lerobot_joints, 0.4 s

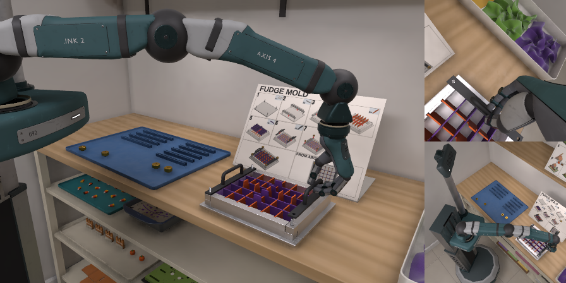R joints -16 79 33 67 43, 697 217 957, -52 27 -81, 72 -36 -59, 5, tips 15 38 124, 24 58 125, 7 58 125. Torso joints 780. Base. Camera 622 -537 1309, -22 92 -33, 97 23 0
{"j1.pos": -15.9, "j2.pos": 78.9, "j3.pos": 33.5, "j4.pos": 66.7, "j5.pos": 42.6, "grip.pos": 5, "thumb_x.pos": 15.1, "thumb_y.pos": 38.0, "thumb_z.pos": 124.3, "index_x.pos": 23.8, "index_y.pos": 58.2, "index_z.pos": 124.9, "middle_x.pos": 6.7, "middle_y.pos": 58.1, "middle_z.pos": 124.7, "t1.pos": 779.8, "forward.pos": 0.0, "left.pos": 0.0, "turn_left.pos": 0.0}

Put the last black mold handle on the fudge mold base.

{"j1.pos": -15.7, "j2.pos": 78.4, "j3.pos": 36.1, "j4.pos": 64.0, "j5.pos": 42.9, "grip.pos": 0, "thumb_x.pos": 16.3, "thumb_y.pos": 49.5, "thumb_z.pos": 120.3, "index_x.pos": 22.6, "index_y.pos": 53.3, "index_z.pos": 123.1, "middle_x.pos": 6.0, "middle_y.pos": 52.9, "middle_z.pos": 122.4, "t1.pos": 779.9, "forward.pos": 0.0, "left.pos": 0.0, "turn_left.pos": 0.0}
